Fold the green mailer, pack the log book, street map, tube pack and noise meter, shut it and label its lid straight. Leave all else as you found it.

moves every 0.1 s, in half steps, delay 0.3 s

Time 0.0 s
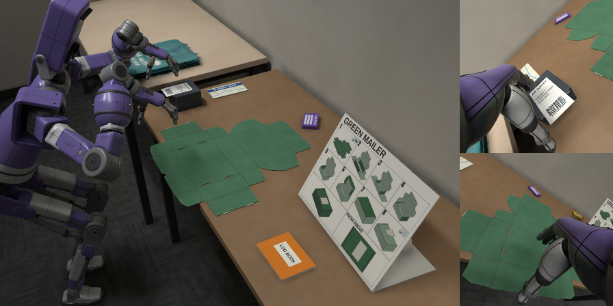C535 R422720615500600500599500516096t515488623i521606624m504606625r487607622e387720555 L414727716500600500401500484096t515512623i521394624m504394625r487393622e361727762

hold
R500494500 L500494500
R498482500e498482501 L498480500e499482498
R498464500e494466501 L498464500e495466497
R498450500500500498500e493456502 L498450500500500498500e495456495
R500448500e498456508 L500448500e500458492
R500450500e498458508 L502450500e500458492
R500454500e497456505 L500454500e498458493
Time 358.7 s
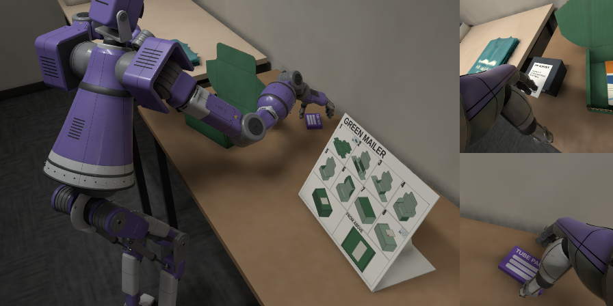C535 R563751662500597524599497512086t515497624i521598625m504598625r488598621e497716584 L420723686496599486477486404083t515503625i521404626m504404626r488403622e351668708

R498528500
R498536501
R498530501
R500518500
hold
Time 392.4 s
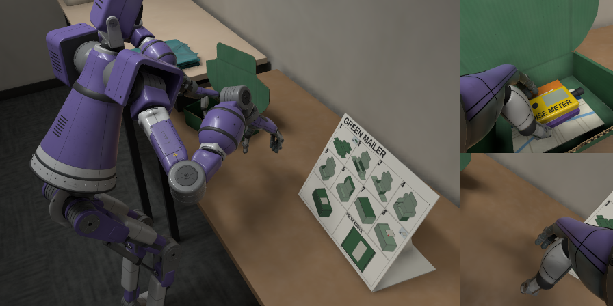C535 R506725572485599500593514535076t515501624i521592626m504592625r487593621e457701501 L470750667525593474419506442066t515495624i521413626m504413625r488413622e390672712

R506496532511494507500t500506500i500496500m500494500r500494500 L495482503
R513492565519488513500t500512500i500490500m500489500r500488500 L492464506e488468505
R518488579523484516500t500512500i500489500m500489500r500489500 L494456507e488462505
R518490579525484516500t500505500i500496500m500495500r500495500 L497458505e491464504
R520490579527484517500t500503500i500496500m500497500r500498500 L499458504500498502500e491466502
R522488578527484517500t500506500i500497500 L501456502500496502500e496464501
R524488576527484515500t500501500i500498500 L508456502499496504500e505462497
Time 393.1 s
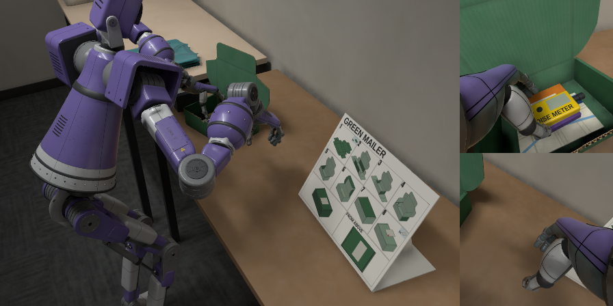C535 R508723583477597509589517543057t515511624i521583626m504583625r487583621e465697504 L469744668526593474419506442066t515494624i521413626m504413625r488413622e388667712

R525492574527486517500t500505500i500497500m500498500e548480532 L511460499499494506500e512462495
R529490573527486517500t500498500i500500499m500500501e540506545 L516452500497492505500
R532492572527486515500m500501500e535542560 L518456502497492505500
R530496569525486514500i500501500m500501500 L519462505499496506500
R530498569527484517500 L521462507
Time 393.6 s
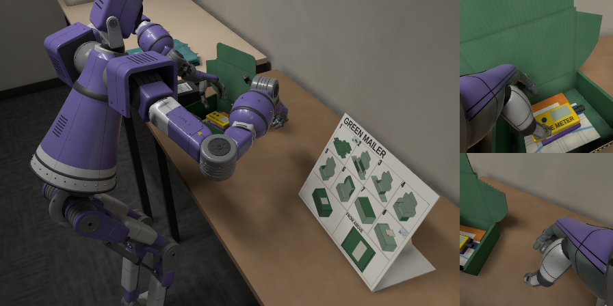C535 R512721601462589524580518558050t515515624i521580626m504580625r487581621e479688510 L469735669524594474420504440066t515494624i521413626m504413625r488412622e388658712

R533496566527484517500 L522462510
R534498564525486514500 L522468510
R536500564523486514500 L515482508
R537500567525486516500 L505492503
R539500569523486514500
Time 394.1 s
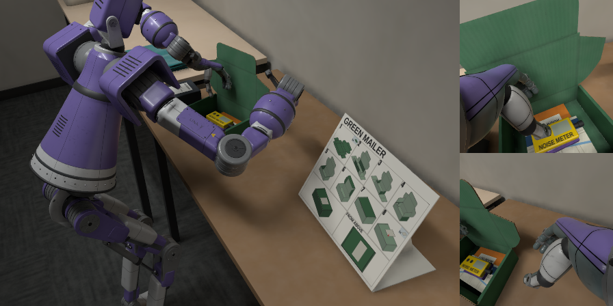C535 R520718620445575536568515572051t515514624i521580625m504580625r487581621e487701529 L474724670522594474423500436066t515494624i521413626m504413625r488412622e390649710

R536502571518490511500
R529504575511494507500
R515506574
R481504567
R455500559
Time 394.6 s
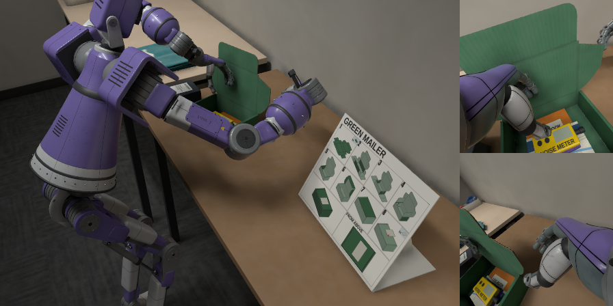C535 R530717639430557542555506583051t515514624i521580625m504580625r487581621e493705555 L477720671522594474423500436066t515494624i521413626m504413625r488412622e390647710

R460500536
hold
hold
hold
hold
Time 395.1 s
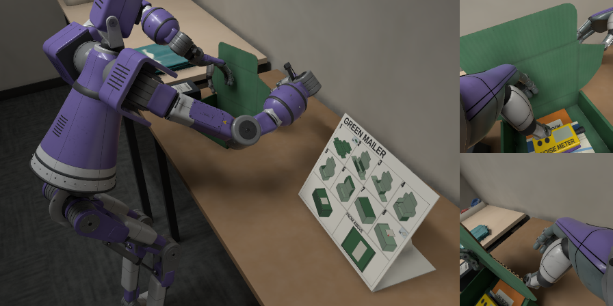C535 R525718655429556543554506584051t515514624i521580625m504580625r487581621e493706565 L476720671522594474423500436066t515494624i521413626m504413625r488412622e390647710

hold
Lm501499500
R502500499
hold
Lm500499500
hold
R498500500
R493500496
R488500491
R482500487
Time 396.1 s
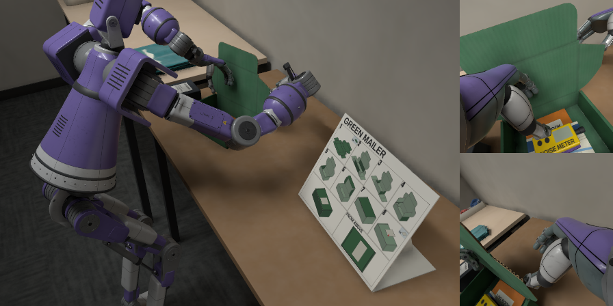C535 R525718655429555543555506584051t515514624i521580625m504580625r487581621e493706565 L477720671522594474423500436066t515494624i521413626m504412625r488412622e390647710

R479500485 Lm499500500
R477498484
R475498486t501498500
R471500491
R468498494
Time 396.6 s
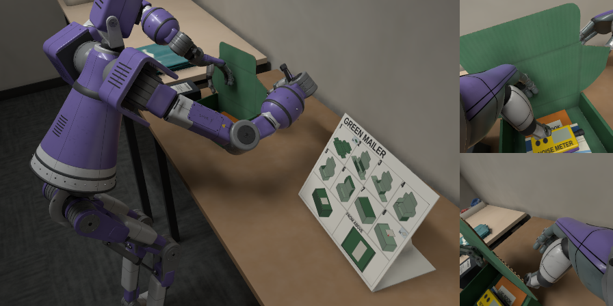C535 R522718653429556543555505584050t515515624i521580625m504580625r487581621e492708561 L477720671522594474423500436066t515494624i521413626m504412625r488412622e390647710

R466498498
R467498500
R468500506
R471500509 Lm501499500
R470500511 L500502500
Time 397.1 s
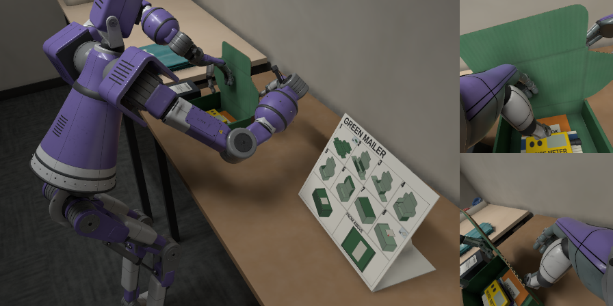C535 R514717650429556543555505583051t515514624i521580625m504580625r487581621e489711555 L477720671522594474423500436066t515494624i521413626m503413625r488412622e390647710

R474500514e497500497 L499502498
R480500516t501498501 L495502497
R485500517 L495502497
R485502517 L495502497
R488500516 L495500497
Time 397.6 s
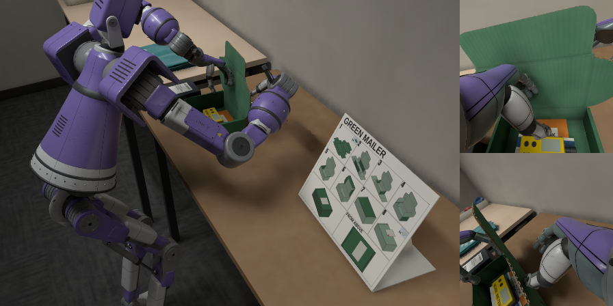C535 R507717652429556543555506584051t515514624i521580625m504580625r487581621e487713553 L477720671522594474423500436066t515494624i521413626m504412625r488412622e390648710

hold
R497500503t502500500
Rt502501499
hold
R501498494t502499499i500503500m500502500r500502500 L496498499t500498500i500502500m500503500r500503500
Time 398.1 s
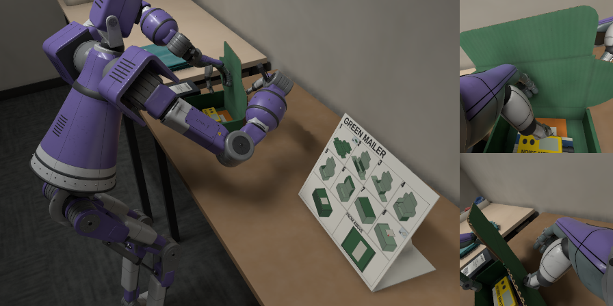C535 R503717656429556543554506584053t515512625i521580625m504580625r487581621e487713555 L475720670522594474423500436066t515494624i521413626m504412625r488412622e390648710

R519488466 L472486497t500495500i500504500m500505500r500505500e476486504
R537478435500500498500t500498500i500502500 L448472495502504500500i500504500e455478507
R536470431500494490500t499500500 L449470500506514499500t500496500i500502500m500501500e447476507
R522470444500486482500 L468472506513524499500t500487499i500507500m500504500
R513474456502480476500 L478480515515528499500t500498500i500502500m500501500
R514474460503478472500 L481480520515530499500t500502500i501500500
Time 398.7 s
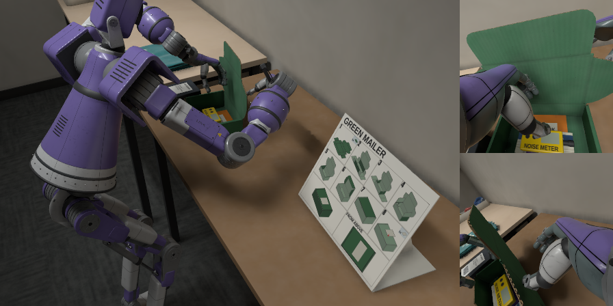C535 R507715650429556543555505584056t516511624i521582625m504582625r487582621e488712550 L470718669521594474422500437059t515490625i521416626m504416625r488417622e385646711

R511474464501476469500 L479482518515532499500i500497500
R510476467501476469500 L479484519515530499500e453504507
R506478475501478471500 L482484522515530499500e452516509
R505480479501478471500 L486486525515530499500t500501500e457518508
R502482484501478471500 L487488526515530498500e460514504
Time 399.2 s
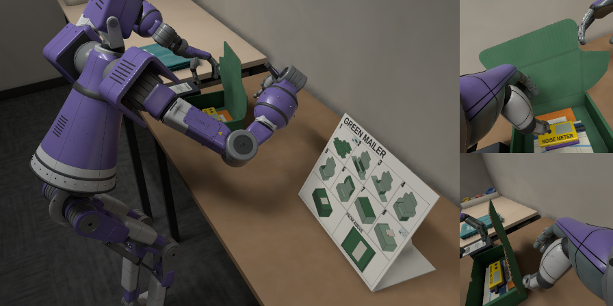C535 R512709637437570533540493591056t515511624i521582625m504582625r487583621e491706545 L463712673517597481409508458054t515487624i521418626m504418625r488417622e373641712

R500484490503478472500 L487488526515528498500e462512503
R499488496503478472500 L487488526515528499500e467514502
R499486498503476472500 L487486526515530499500e469512501
R496488501501478471500 L488490524515530499500
R496488501501478471500 L492490525515530498500
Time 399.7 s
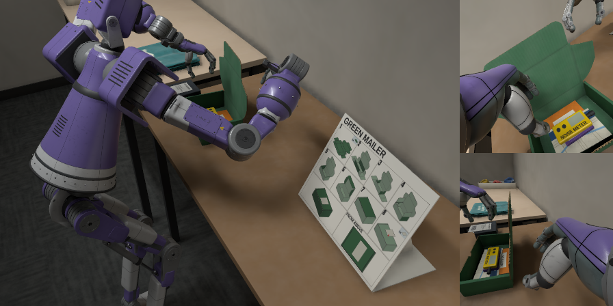C535 R513704631452585523518484597056t515511624i521582625m504582625r487583621e493701545 L458709680515598490402513485056t515489624i521418626m504418625r488417622e362645713

R496488501501478471500 L492490525515530498500
R495488503503478472500 L492490525516530500500e483512502
R495490505503478472500 L492488525516530500500
R495492505503478472500 L492488525515530499500
R492494506503478472500 L492488525515530499500
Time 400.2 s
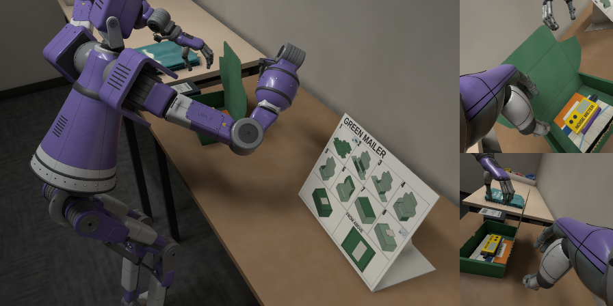C535 R513701631472594516493481598056t515511624i521582625m504582625r487583621e496698548 L456706686515599500402515514056t515489624i521418626m504418625r488417622e355646713

R492492506501478469500 L492488525515530498500
R494492507501478469500 L492490525515530498500
R494494509503478472500 L493490527515530499500
R493496511503478472500 L495490528516530500500
R493498513503478472500 L496492526516530500500
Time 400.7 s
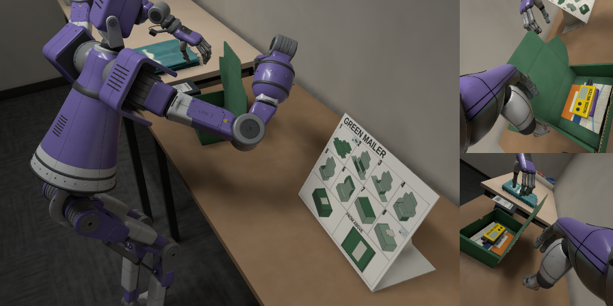C535 R512699632495599515468484594056t515511624i521582625m504582625r487583621e497696550 L454702693517598509410512541056t515489624i521418626m504418625r488417622e352649713

R492500515501478471500 L496494526515530499500
R492500517500480473500 L496494526515528499500
R495500511502488484500 L496496516
R497500503501494494500 L499498506504506499500
hold
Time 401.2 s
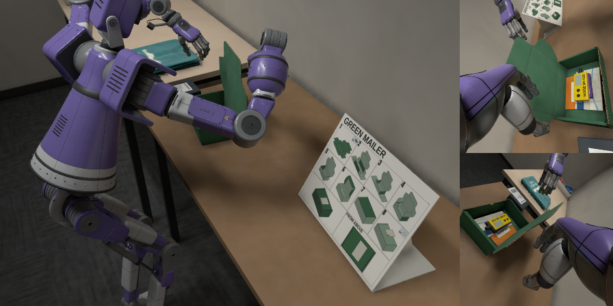C535 R512698635517597518447494585056t515511624i521582625m504582625r487583621e498695553 L452700700521596517424505565056t515489624i521418626m504418625r488417622e352651714

L500500500500500500500
hold
B500502497
B499507493
B498512487
R497498503 B497518482
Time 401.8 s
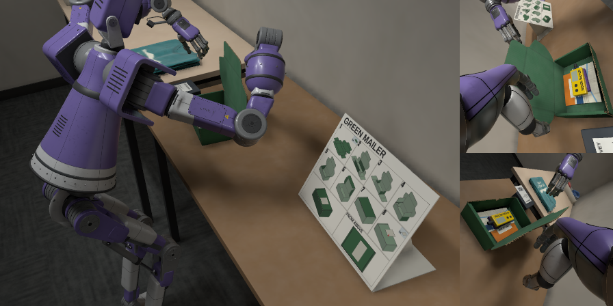C535 R511698637523595520442497581056t515511624i521582625m504582625r487583621e498695554 L452699703523595519430503571056t515489624i521418626m504418625r488417622e352651714

B496523477
B495527473
B495530469
B495533466
B495536463
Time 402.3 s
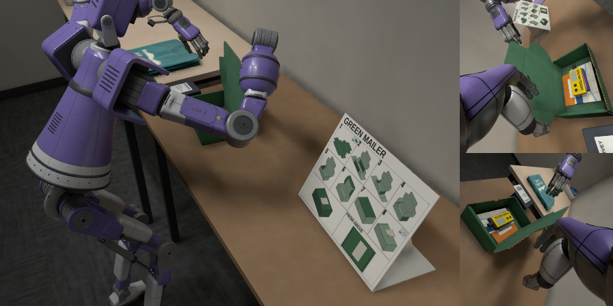C535 R509698635524595519445497584056t515511624i521582625m504582625r487583621e491695553 L452699703524595519433503574056t515489624i521418626m504418625r488417622e353651720

B495537462
B494539460
B494538461
B494538461
B495536463
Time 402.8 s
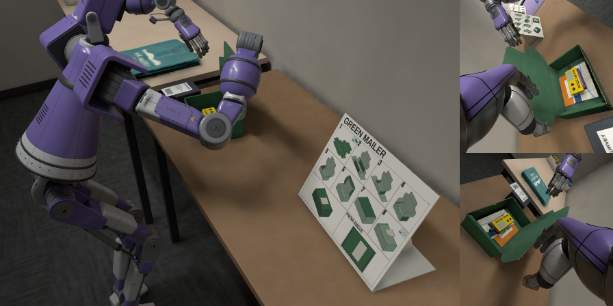C535 R500698631526595516457497590056t515511624i521582625m504582625r487583621e472695551 L453699706526595515443503582056t515489624i521418626m504418625r488417622e357651735

B495534465
B495532467
B495529471
B496525474
B497520479
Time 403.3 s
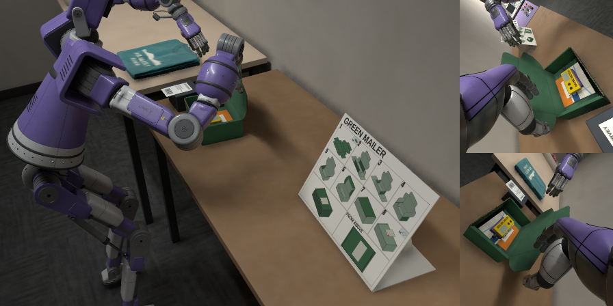C535 R490698628528595512470497595056t515511624i521582625m504582625r487583621e452695553 L454699709528595511455503589056t515489624i521418626m504418625r488417622e363651750

B498516483
B498511489
B499506494
hold
hold
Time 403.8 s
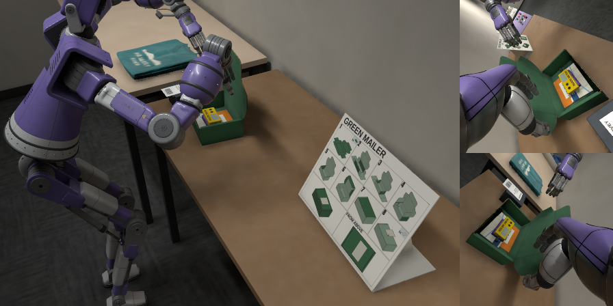C535 R483698627529595509479497598056t515511624i521582625m504582625r487583621e439695555 L455699710529595509463503593056t515489624i521418626m504418625r488417622e368651760

hold
hold
hold
hold
hold
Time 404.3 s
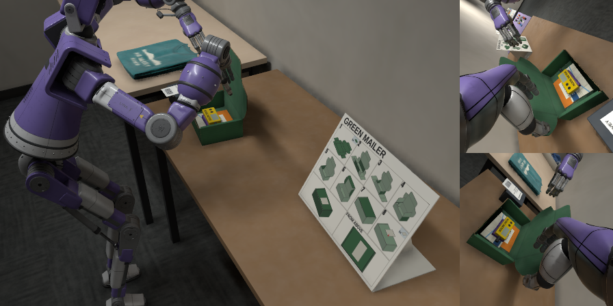C535 R483698626529595509480497598056t515511624i521582625m504582625r487583621e437695555 L455699710529595508464503593056t515489624i521418626m504418625r488417622e369651761

R505504514496488499500 L512504501504512501500
R510510527493474496500 L526506502508526502500
R515512532491468496500 L533510502510532502500
R515514531489470495500 L533512500512532501500
R512512528489470495500 L530510497512532501500
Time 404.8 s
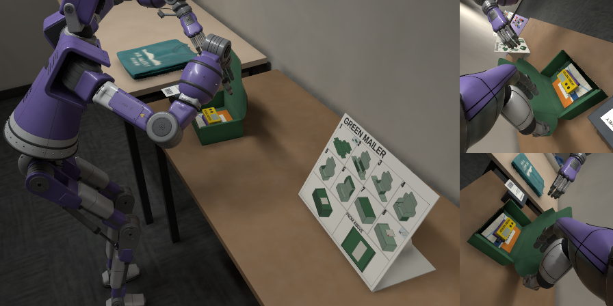C535 R483699628529595509474499596056t515511624i521582625m504582625r487583621e438694557 L456700710529595509470501595056t515489624i521418626m504418625r488417622e370651760

R512512526491468496500 L530512497510532500500
R517512525491468496500 L530512497510532502500
R517514523491468496500 L529514499512532503500e550496471
R518514521489468495500 L528512497512532501500
R516514518489470495500e519476533 L527512498510530500500
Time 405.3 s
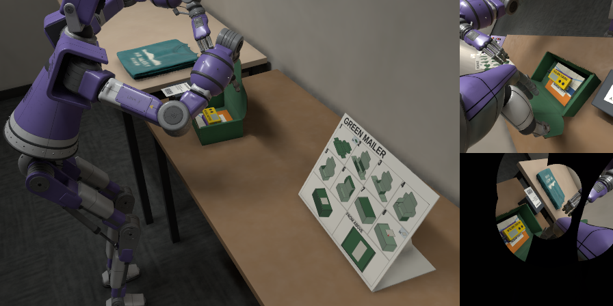C535 R487702636530595509448509585056t515511624i521582625m504582625r487583621e445692568 L465703710531595509499491600056t515489624i521418626m504418625r488417622e383652756

R516516518491470496500e518472527 L527516498510530502500
R518516519491468496500e517472531 L529516499512532503500
R520514517491470496500e514470534 L527514498512532501500
R521518515491472496500e511472530 L523518498510528500500
R513526507493482496500e504486516 L515528498508518500500
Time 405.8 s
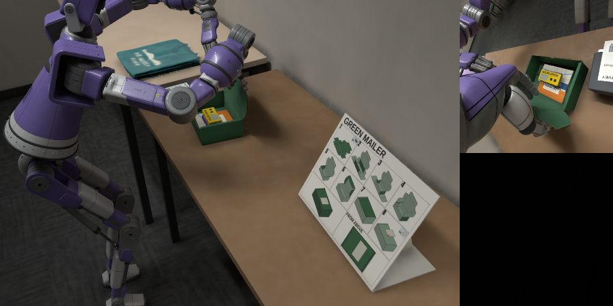C535 R492706641531595509426518565056t515511624i521582625m504582625r487583621e449686577 L472706710531595508528482594056t515489624i521418626m504418625r488417622e396653748

R504540501 L502540499
R497540497 L498536501
R495534497502506500500 L496534501498494500500
R490518498505516503500 L492518498494484501500
R487502501509528506500 L491502496489472503500e479500519
